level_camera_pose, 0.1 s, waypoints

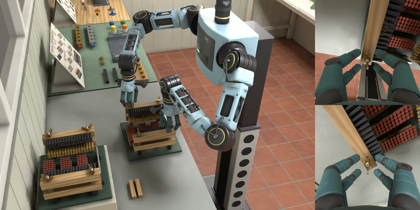R -143 963 1343, 0 100 0, -27 0 -96, 29, tips 18 -22 130, 19 23 131, -19 22 131, -19 -22 131. L 43 964 1162, -1 100 1, -42 -1 91, 27, tips 19 22 132, 19 -21 131, -19 -22 131, -19 21 131. Base. Camera 1115, -1 59 81, 100 1 0
R464741586500600500473500404029t500500500i500500500m500500500r500500500 L511741541499600501458499591027t500500500i500500500m500500500r500500500 B500500500

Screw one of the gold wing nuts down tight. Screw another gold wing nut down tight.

R464741586500600500473500404018t500506500i500494501m500494501r500507501 L511741541500600500457499590009t500490500i500509500m500508500r500492500
